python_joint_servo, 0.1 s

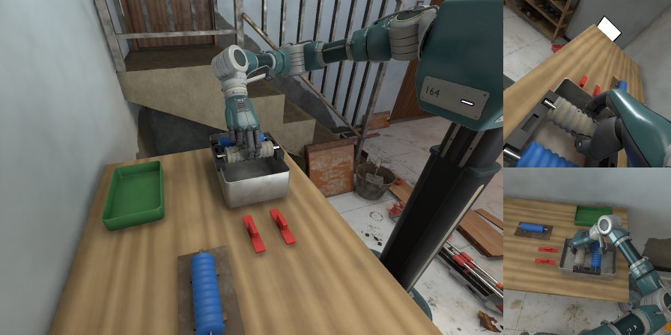R joints 60 54 -59 97 104 -76 -55, 501 -154 112, 0 0 -100, -1 100 0, 38, tips 15 21 124, 24 74 125, 6 74 125, -10 41 58, -21 40 52. Torso joints 715. Camera 646 364 432, -23 -79 -57, -96 29 -1
arm.servo_j([1.051, 0.949, -1.024, 1.699, 1.812, -1.326, -0.966])
arm.gripper.move(0.038)
arm.move_thumb(0.015, 0.021, 0.124)
arm.move_index(0.024, 0.074, 0.125)
arm.move_middle(0.006, 0.074, 0.125)
arm.move_ring(-0.010, 0.041, 0.058)
arm.move_little(-0.021, 0.040, 0.052)
torso.move(0.715)

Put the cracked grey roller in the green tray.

arm.servo_j([1.099, 0.952, -1.000, 1.714, 1.834, -1.371, -0.917])
arm.gripper.move(0.023)
arm.move_thumb(0.016, 0.043, 0.119)
arm.move_index(0.023, 0.062, 0.123)
arm.move_middle(0.006, 0.063, 0.122)
arm.move_ring(-0.011, 0.042, 0.057)
arm.move_little(-0.021, 0.041, 0.052)
